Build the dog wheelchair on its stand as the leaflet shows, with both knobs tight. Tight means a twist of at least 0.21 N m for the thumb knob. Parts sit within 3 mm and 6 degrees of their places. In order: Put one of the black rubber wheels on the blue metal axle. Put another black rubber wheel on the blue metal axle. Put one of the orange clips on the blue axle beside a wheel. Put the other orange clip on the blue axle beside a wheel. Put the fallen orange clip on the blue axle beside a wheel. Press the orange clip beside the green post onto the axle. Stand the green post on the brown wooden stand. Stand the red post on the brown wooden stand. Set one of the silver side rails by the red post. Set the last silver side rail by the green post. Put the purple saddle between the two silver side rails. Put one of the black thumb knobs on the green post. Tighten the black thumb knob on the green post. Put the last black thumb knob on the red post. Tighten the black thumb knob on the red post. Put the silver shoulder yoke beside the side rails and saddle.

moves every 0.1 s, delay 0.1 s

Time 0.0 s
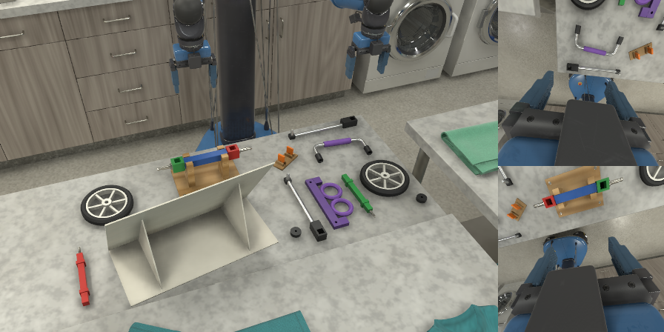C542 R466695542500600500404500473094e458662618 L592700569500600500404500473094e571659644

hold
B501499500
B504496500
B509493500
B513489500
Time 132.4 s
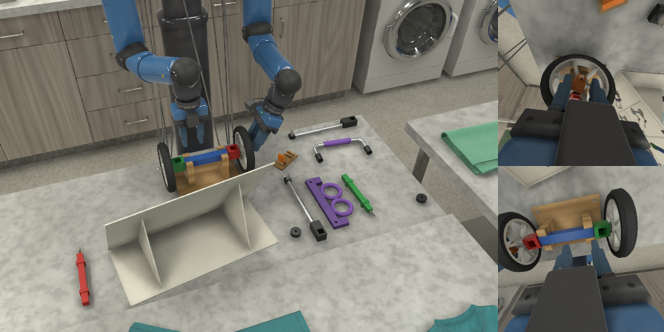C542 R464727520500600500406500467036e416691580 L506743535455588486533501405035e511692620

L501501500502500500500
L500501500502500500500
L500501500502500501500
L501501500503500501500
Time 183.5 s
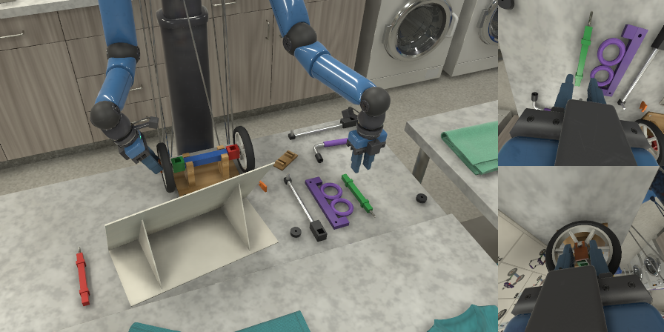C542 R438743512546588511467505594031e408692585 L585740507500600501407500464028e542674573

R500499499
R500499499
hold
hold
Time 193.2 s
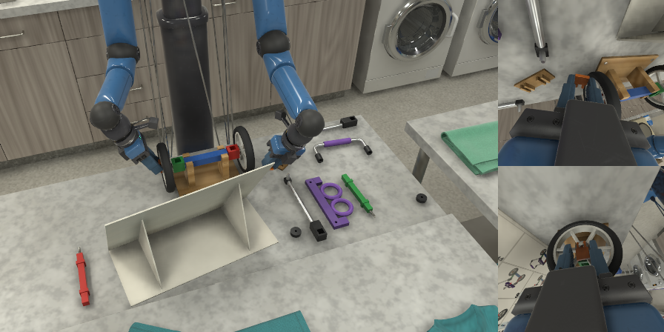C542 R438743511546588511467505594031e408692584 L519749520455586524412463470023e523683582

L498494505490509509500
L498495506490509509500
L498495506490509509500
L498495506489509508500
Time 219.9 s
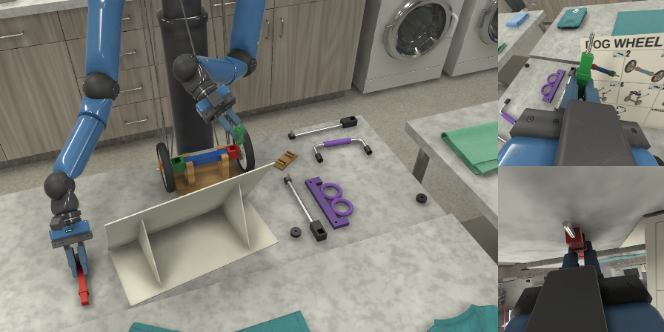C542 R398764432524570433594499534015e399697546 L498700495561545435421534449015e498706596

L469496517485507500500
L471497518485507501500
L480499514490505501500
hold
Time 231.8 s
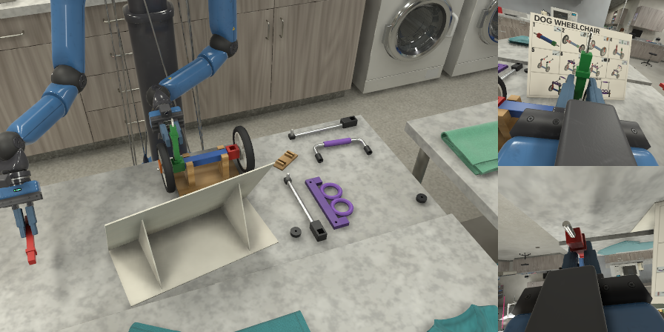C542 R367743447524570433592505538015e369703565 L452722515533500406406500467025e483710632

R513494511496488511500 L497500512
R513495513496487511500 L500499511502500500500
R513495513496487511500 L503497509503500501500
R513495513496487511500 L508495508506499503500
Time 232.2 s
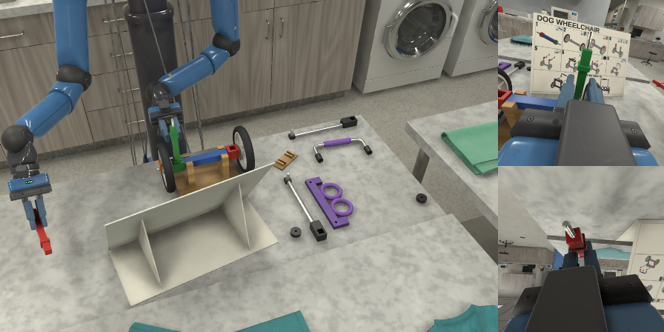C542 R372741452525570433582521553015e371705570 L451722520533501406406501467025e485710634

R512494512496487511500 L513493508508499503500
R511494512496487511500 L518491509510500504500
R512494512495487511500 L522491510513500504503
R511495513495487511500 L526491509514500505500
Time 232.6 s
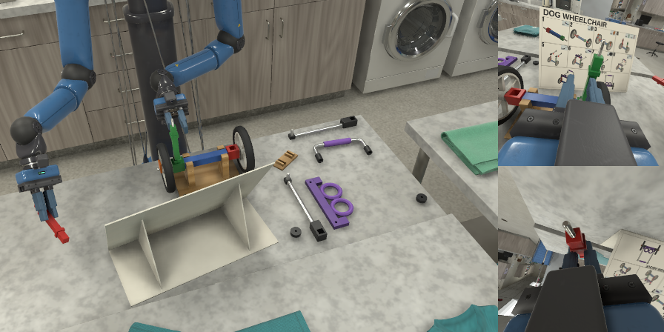C542 R377738458526571434564538566015e373706575 L457719524533514407406500467025e490709639

R510495514496487511500 L530492507514500505507
R510495514496487510500 L534493505515500505500
R510495513496487510500 L537494504515500505505
R510495514495487511500 L540495502515499506500
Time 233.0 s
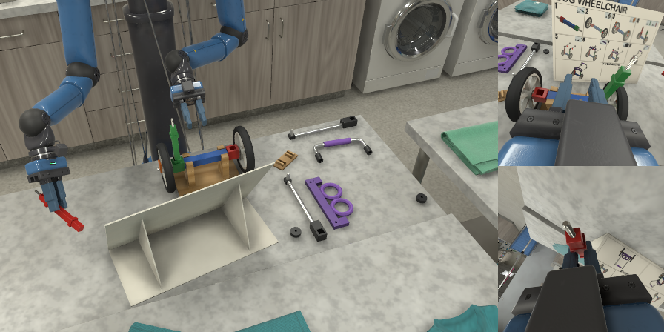C542 R382736464527571435542552574015e375708580 L470716527531537412406500467032e491708647

R510495514495488511500 L541496501516499506504
R510496515496488511500 L541497499515500505500
R510496514496487511500 L541499496514499505500
R510497513495487510500 L541501493514498506500
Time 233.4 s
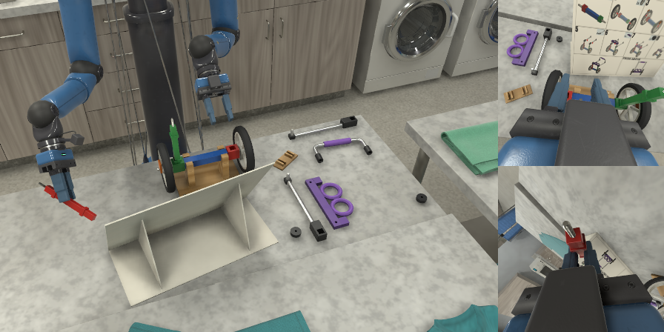C542 R387734470527571435518563576015e376709586 L488714527527559424406500467041e483708646

R509497513495487510500 L541503491514497506504
R508496514495487511500 L541504490513497505500
R508496514495487511500 L541503489512497505503
R508496514495487510500 L542504490513497505500
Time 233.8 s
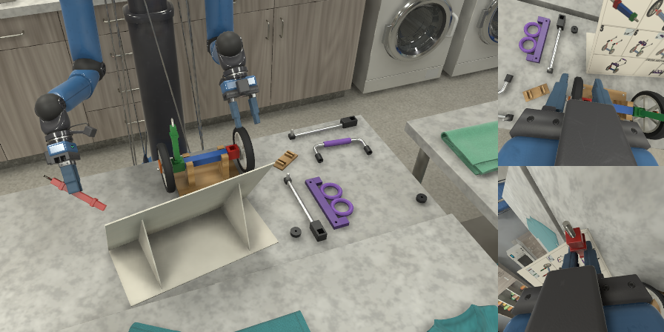C542 R391733476529571435491569572015e376710592 L506715523523575439407499464045e481710628

R508496514495487510500 L540504490513497505500
R509497515496487511500 L536504491511497505500
R508498515495487511500 L530503493509497504500
R507498515495487510500 L521502496507498502500
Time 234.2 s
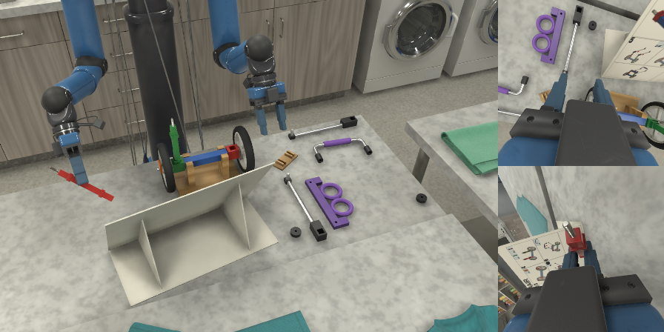C542 R395731483530571436466570562015e377710597 L524717519518587454409498460048e488707609

R507497515495488510500 L513501498504499501505
R507497516495488510500 L506500499
R506498516495487510500
R506498516495487511500 L500500500500500500500
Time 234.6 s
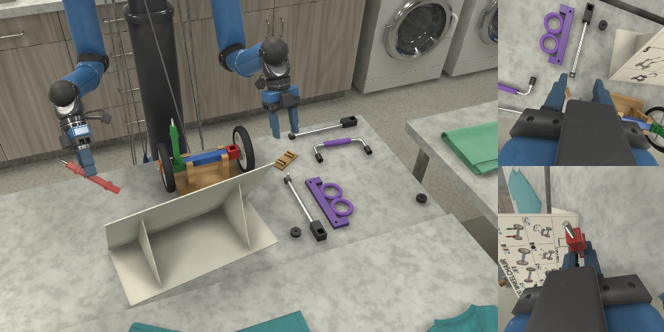C542 R398730489531571437444567548015e377710604 L531718517517591461409499458048e492705603

R506498515494487511500 L500500500500500500505
R505499515494487510500 L500500500500500500497
R505498516495487510500
R505498515495487511500
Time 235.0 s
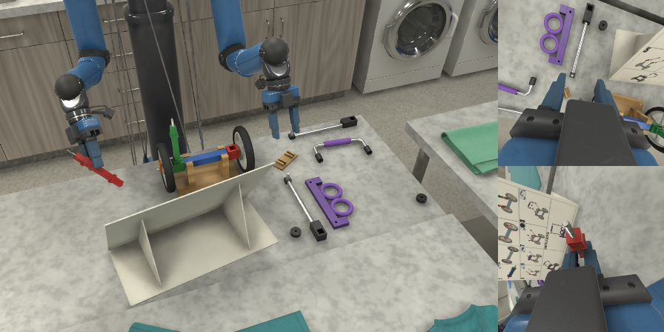C542 R400730496532571437425560529015e376709610 L531718517517591461409499458053e493705603

R505499515495487511500
R504499515494487510500
R504499515494487510500
R505499515495488510500
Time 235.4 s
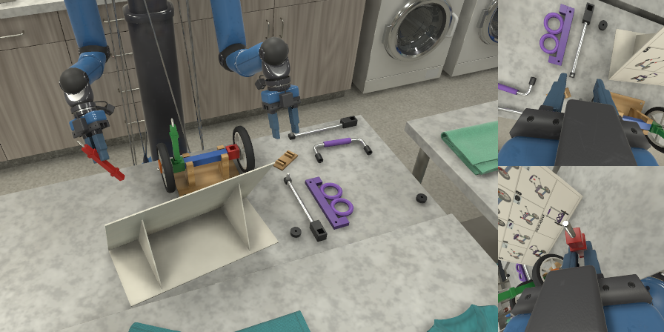C542 R402729503532571437412547508015e375708617 L531718517517591461409499458050e492705603

R505500515495488510500
R504500515494487510500
R503500515494487510500
R503500515494487510500
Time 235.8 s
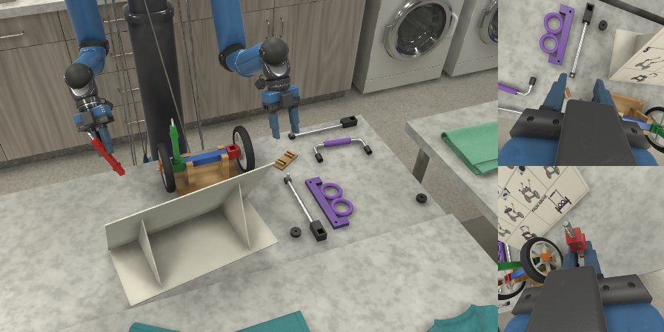C542 R405729510533571438406532487015e373707623 L531718517517591461409499458050e492705603

R503500515494487510500
R503500514494488510500
R502500514494488510500
R501500513495489509500
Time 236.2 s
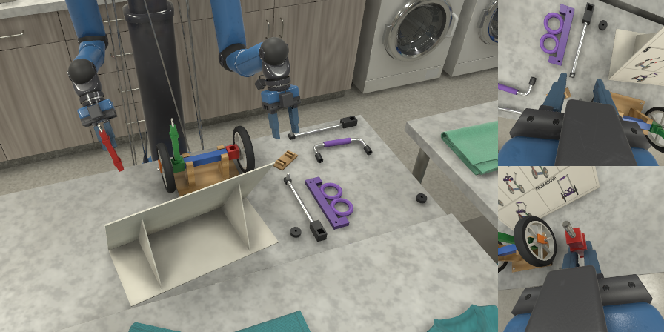C542 R406729516534571438407515466015e371705630 L531718517517591461409499458050e492705603

R501500511496491508500
R501499507497493506500
R501499504498495503500
hold
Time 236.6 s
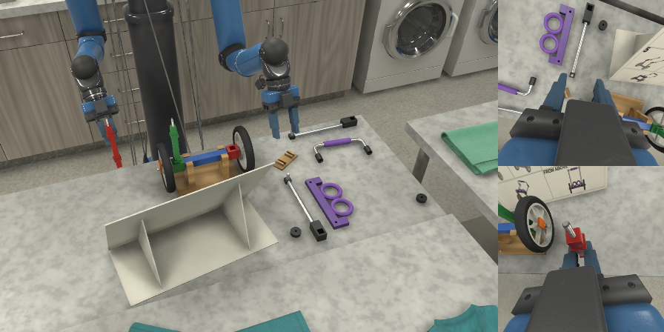C542 R406729521535571438412501452015e369703634 L531718517517591461409499458050e492705603

hold
L500499500
R500496500e499496500 L500496501e500496499
R500490501e499490500 L500489501e500490500
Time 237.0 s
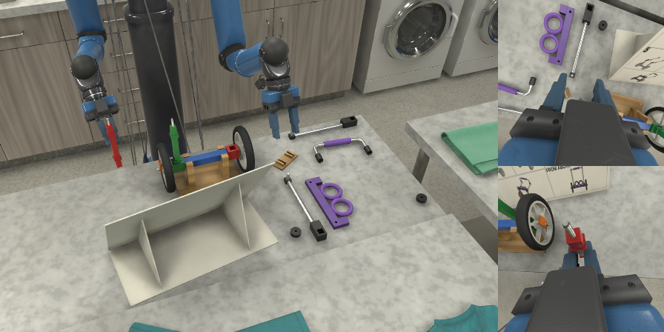C542 R407729521535571439413500450015e370703634 L531718517517591461409499458050e493705603

R500483501e499483500 L500483500e500483500
R500478500e499480499 L500478500e500479499
R500473500e500480498 L500474500e501478497
R500475500e500480499 L500476500e501479498
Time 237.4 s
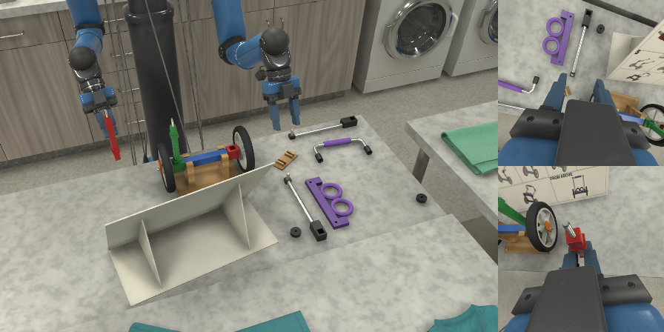C542 R407721521535571439413500451015e369697634 L531709517517591461409499458050e493699603

R500479500e499480500 L500479500e500480499
R500481500e499480500 L499481500e500480500
R500481500e499480500 L500481500e500480500
R500479500e500480500 L500479501e500480500
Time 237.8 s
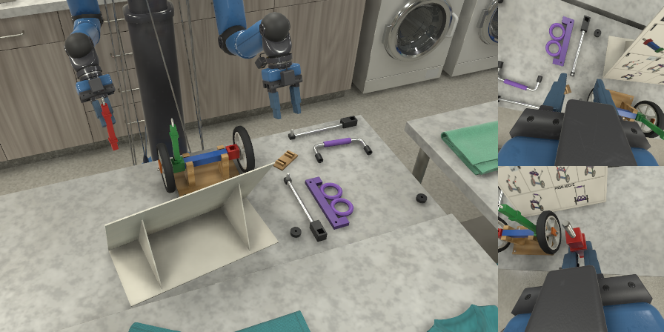C542 R407711521535571439413500451015e369688634 L531700517517591461409499458050e493690602

R500479500e499480500 L500479501e500480500
R500480500e499480500 L500480500e500480500
R500480500e499480500 L500481500e500480500
R499480501e500480500 L500480500e500480500
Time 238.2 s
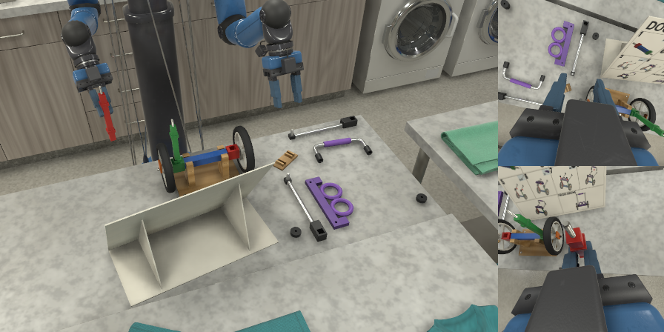C542 R407702521535571439413500451015e369679634 L531691517517591461409499458050e493681602

R499482501e499480501 L500483500e499481501
R500488500e499481501 L500488500e499483503
hold
hold
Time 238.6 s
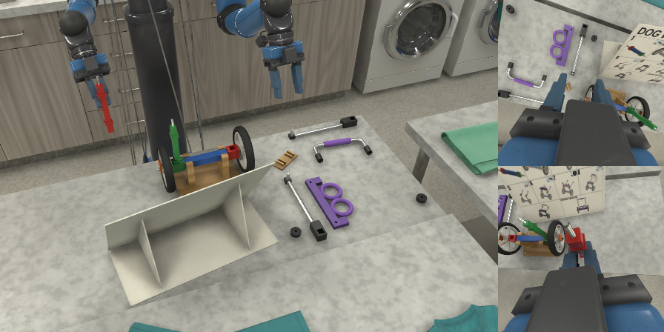C542 R407696521535571439413500451015e370670634 L531684517517591461409499458050e493672603

hold
R500498500
hold
hold
B500505498
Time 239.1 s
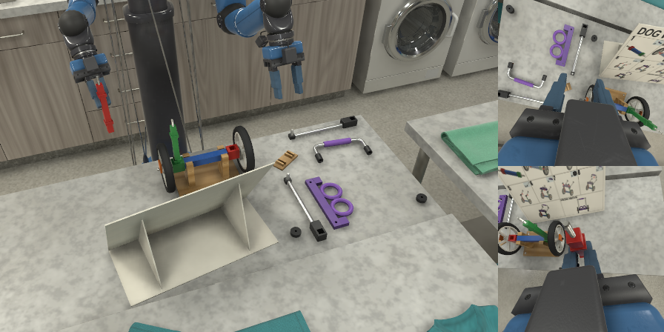C542 R407696521535571439413500451015e369670634 L531685517517591461409499458050e493672603

B501513495
R502499501500500501500 B502523492
R504499501 B503532490
B503540487
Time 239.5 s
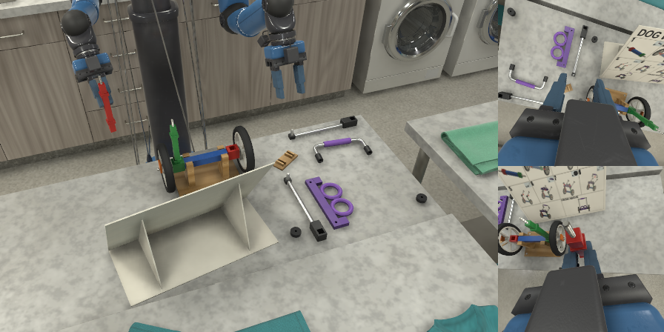C542 R409696523535571438412501452015e375670636 L533684517517590461409499459050e497672603

B504545484
L502500501 B504550482
B505553481
B505555481
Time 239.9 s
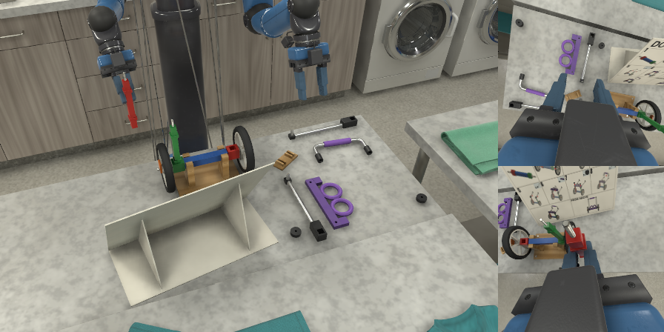C542 R425696527531571437410500456015e394670642 L549684515514591460407499463050e515672603

B505554481
B504553481
B504550482
B504546484
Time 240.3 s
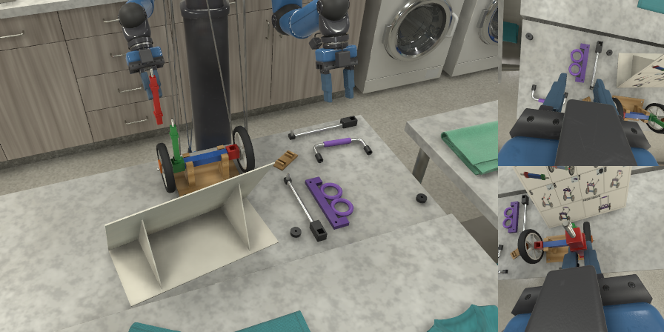C542 R442696531527571435408500461015e419670648 L565684512512591459405499469050e537672602

B504539487
B503532489
B502523492
B501514495
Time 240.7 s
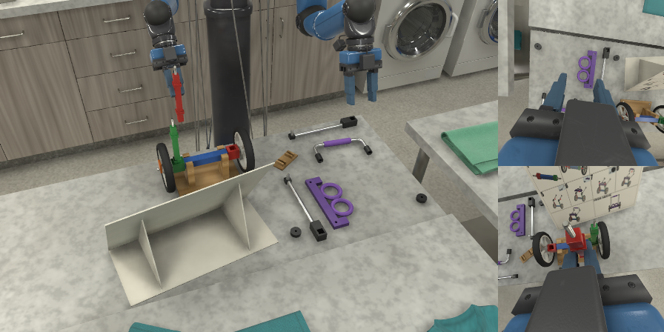C542 R456696534524571434406499465015e437670651 L578685509510591459404498473050e554672600

hold
hold
hold
hold
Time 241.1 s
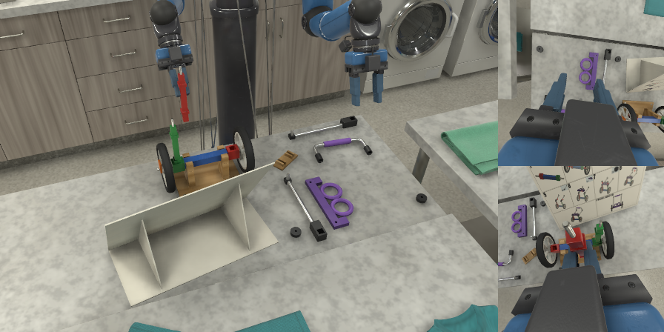C542 R458696534524571434406500466015e441670651 L580684509510591459403498474050e557672599

hold
hold
R505501500
R507502500
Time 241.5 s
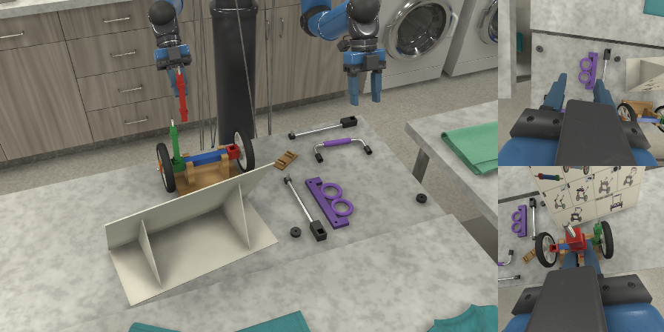C542 R458696534524571434406500466015e441670651 L580684509510591459403499474050e557672599

R512504499
R517506498
R523508498
R528509498
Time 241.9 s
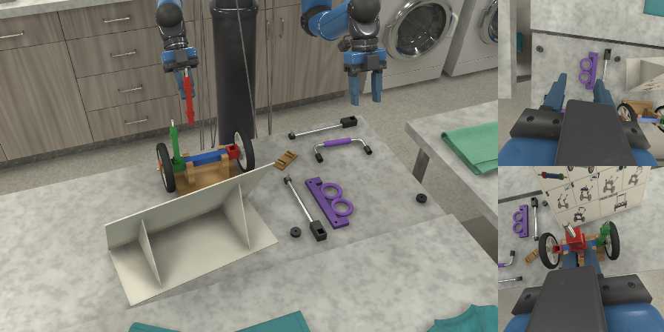C542 R464698533524571434406500466015e437670650 L580684509510591459403499474050e557672599

R530510498
R530510498
R530509497
R528509498
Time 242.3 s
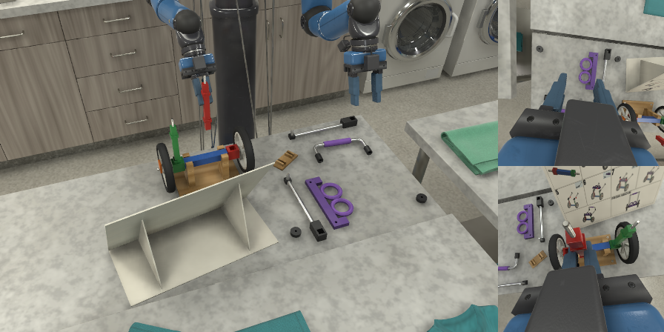C542 R476702532523571433406499466015e430672644 L580684509510591459403499474050e557672599

R525509499
R522510499
R518512499
R514513499
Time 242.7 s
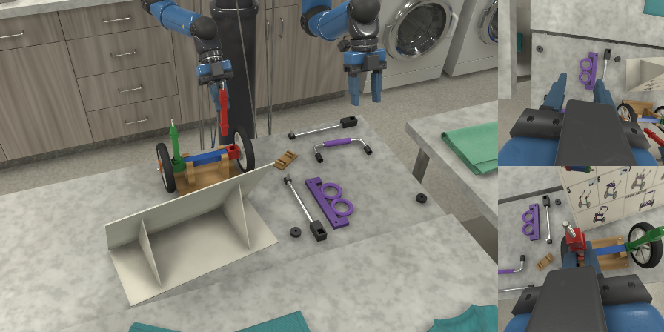C542 R488707531523571433406500466015e429673636 L580684509510591459403499474050e557672599

R509513499
R506512500
R504510500
R502510500
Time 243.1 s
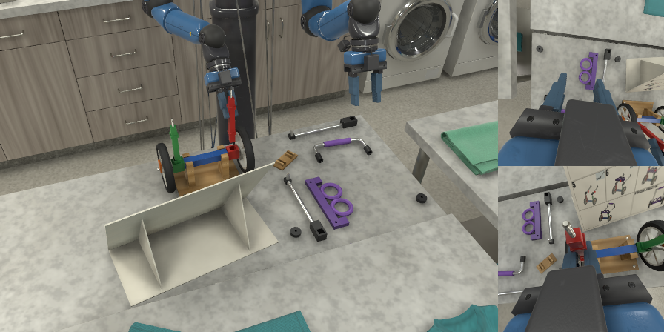C542 R493713531524571434406500466015e430674633 L580684509510591459403499474050e557672599

R501508500
R500506501
R500504500
R500503500
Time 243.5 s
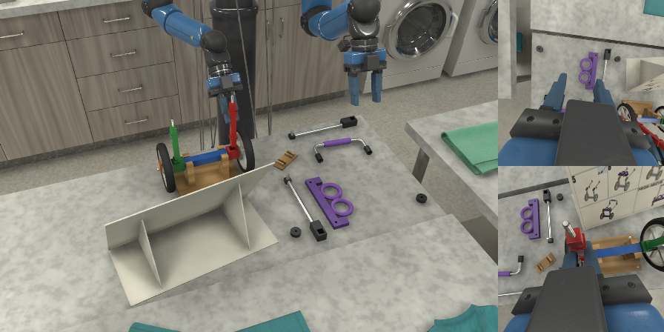C542 R493717530524571434406500466015e430674632 L580684509510591459403499474050e557672599

hold
R499500501
hold
R500500500
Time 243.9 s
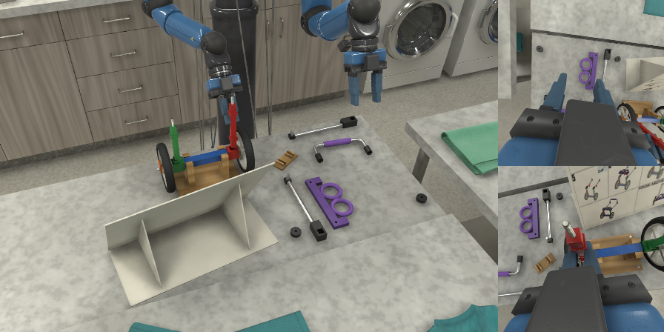C542 R493718530524571434406500466015e430674632 L580684509510591459403499474050e557672599

hold
R500500500500501500500
R499501500
R499501500
R499501500
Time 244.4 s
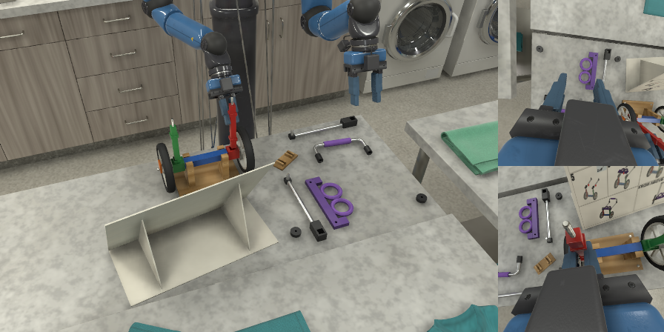C542 R493718530523571433406500467015e430674632 L580684509510591459403499474050e557672599

R498501501
R498501501500501499500
hold
R500500500500500500500
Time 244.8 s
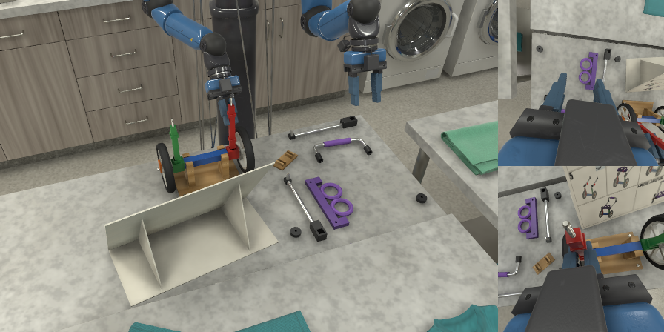C542 R492719531523571433405500468015e430674633 L580684509510591459403499474050e557672599

hold
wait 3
R501499499
hold
R500500499500501500500
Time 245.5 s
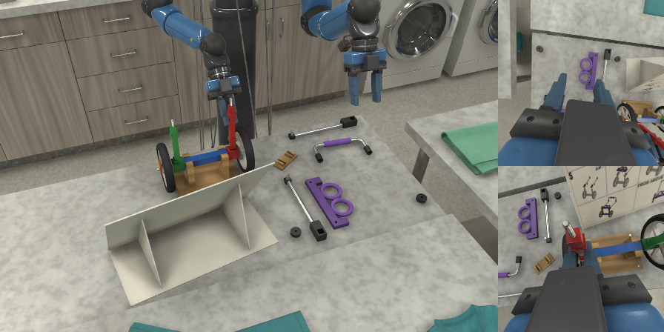C542 R492719530523571433405500468015e430674633 L580684509510591459403499474050e557672599

hold
hold
R500501501
hold
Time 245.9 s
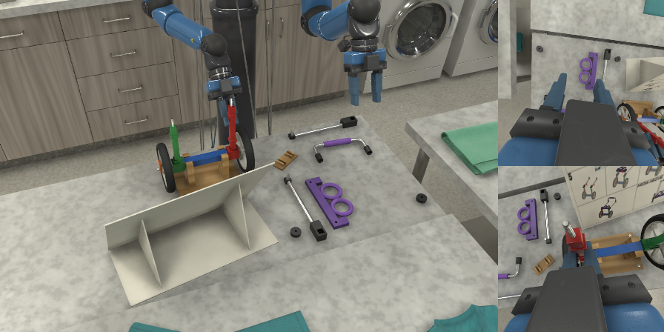C542 R492719530523571433405500468015e430674632 L580684509510591459403499474050e557672599

hold
R500501500
R500502500
R500502500
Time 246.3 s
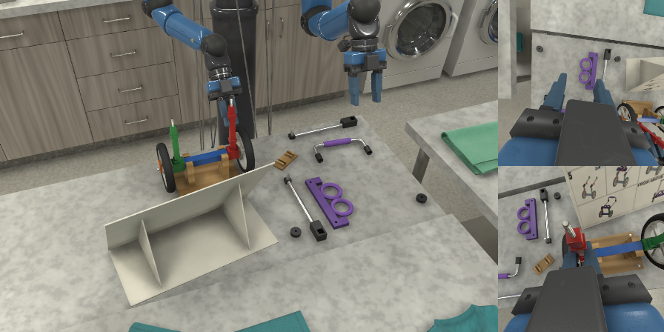C542 R492719530523571433405500468015e430674632 L580684509510591459403499474050e557672599

R500503500
R500504500
R500500500
hold
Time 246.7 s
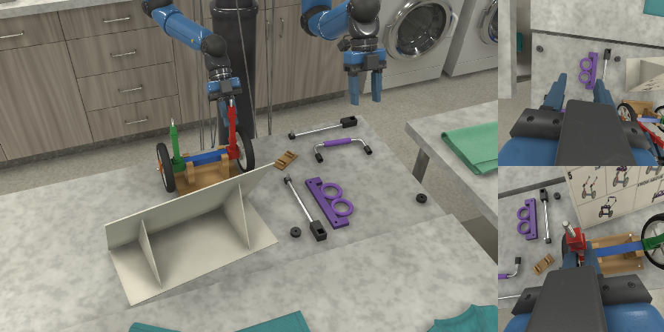C542 R492720530522571433405500468015e430674632 L580684509510590459403499474050e557672599

R500498499
hold
hold
hold
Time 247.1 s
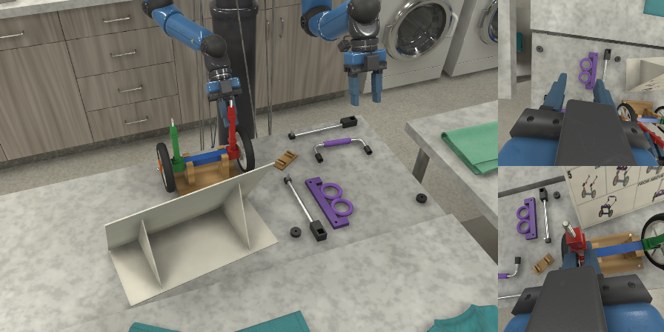C542 R492720530522571434405500468015e430674632 L580684508510591459403499474050e557672599

hold
R500501500
R500502501
R500502501
R500502500
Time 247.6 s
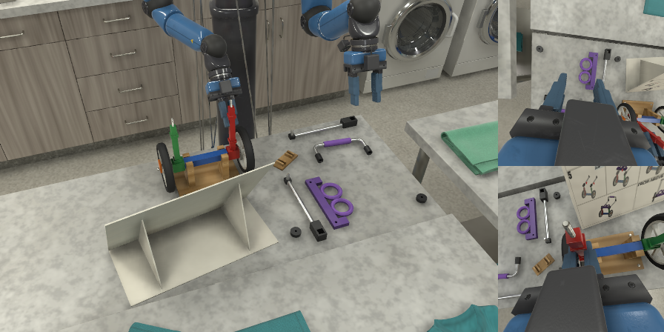C542 R492720530522571433405500468015e430674632 L580684509510591459403499474050e557672599

R500502500
hold
R500502501499500501500
R500503500
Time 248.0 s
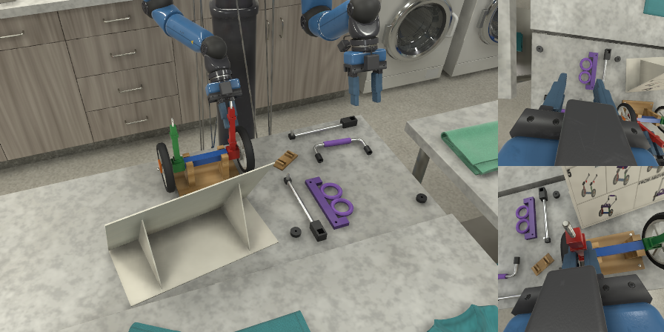C542 R492721530522571433405500468015e430674632 L580684509510591459403499474050e557672599

R499503500
R499502500
R499503500
R500503500
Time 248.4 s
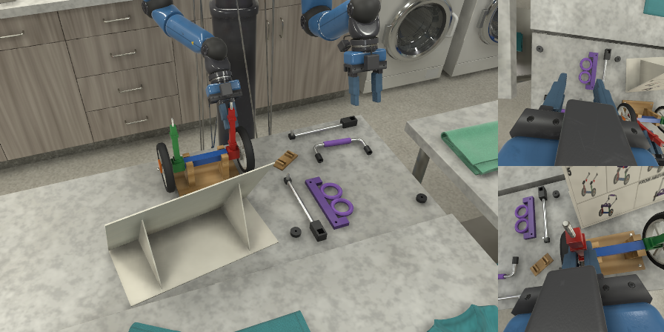C542 R492722530522571433405500468015e430674632 L580684509510591459403499474050e557672599

R500503500
R500503500
R499503500
R499503500
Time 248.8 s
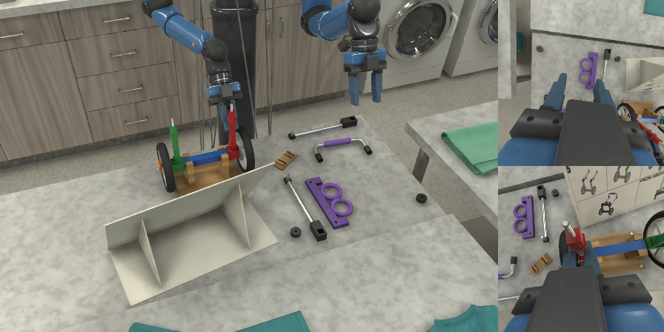C542 R492724530522571433405499468015e430674632 L580684509510591459403499474050e557672599

R499503500
R499502500
R499502500
hold
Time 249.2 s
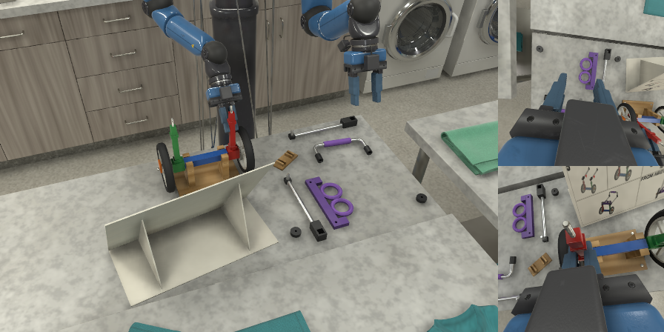C542 R492725530522571433405500468015e430674632 L580684509510591459403499474050e557672599

R500501500
R500501500
R500501500
hold
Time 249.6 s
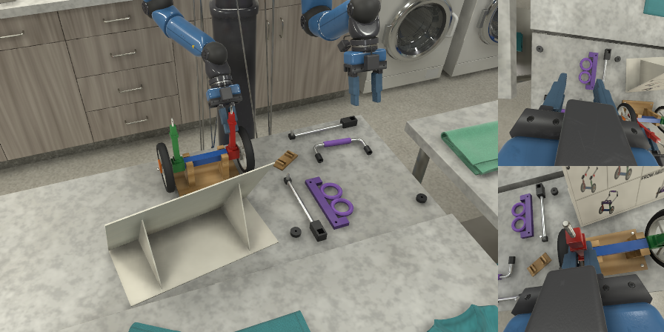C542 R492726530522571433405500468015e430674632 L580684509510591459403499474050e557672599

R499501500
hold
R500502500
R500503500
R500500500
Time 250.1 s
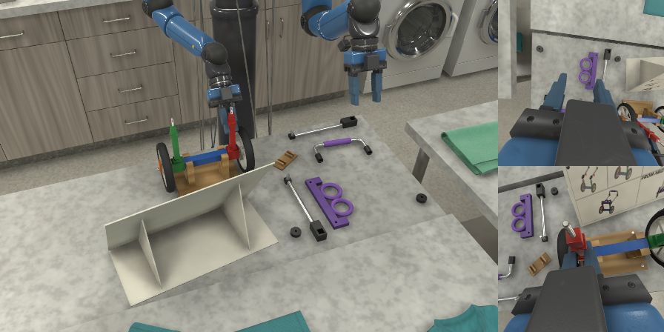C542 R492726530522571433405500468015e430674632 L580684509510591459403499474050e557672599

hold
hold
hold
hold
hold
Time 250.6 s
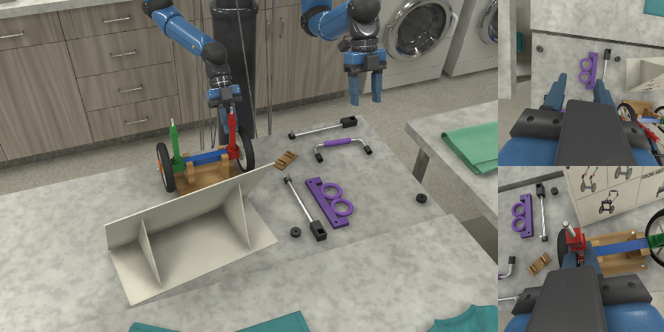C542 R492726530522571433405500468015e430674632 L580684509510591459403499474050e557672599

R500500500500500500514
R500500500500500500507
hold
hold
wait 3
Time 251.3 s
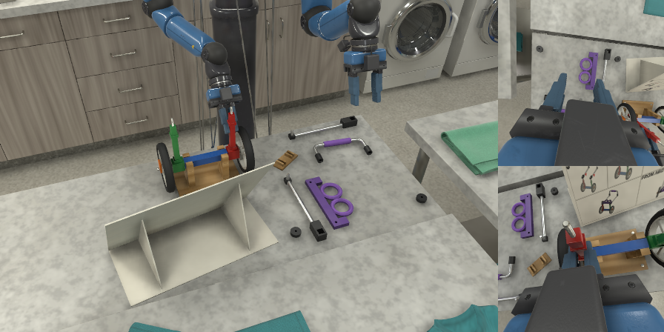C542 R492726530522571433405500468015e430674632 L580684509510591459403499474050e557672599

hold
hold
hold
R499498502 L499500498
R499496503 L497499495501500500500
